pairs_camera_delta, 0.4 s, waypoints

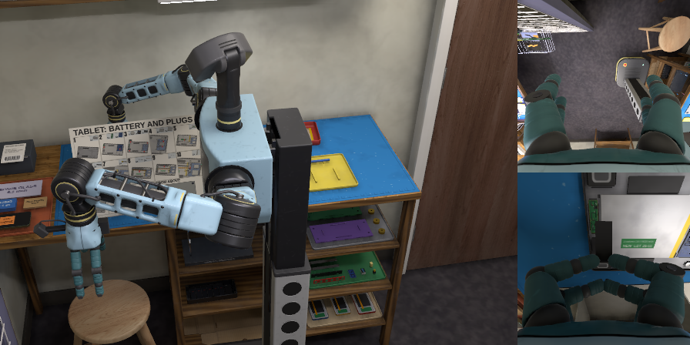R -496 -74 2347, 0 84 54, 98 -10 15, 9, tips 19 -12 109, 19 13 109, -19 6 107, -19 -6 107. L -342 194 1326, 0 81 59, -16 -58 80, 112, tips 19 66 131, 19 -66 131, -19 -66 131, -19 66 131. Base. Camera 2227, 1 -81 -59

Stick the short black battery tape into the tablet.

R: position x=-11 y=+2 z=-1 rotation rx=+0.0 ry=+0.4 rz=+0.2 grip=-9 thumb thumb_x=+0 thumb_y=+5 thumb_z=-3 index index_x=+0 index_y=-10 index_z=-8 middle middle_x=+0 middle_y=-6 middle_z=-4 ring ring_x=+0 ring_y=+6 ring_z=-4 | L: position x=+0 y=+0 z=+0 | base forward=+0 left=+0 turn_left=+0.0
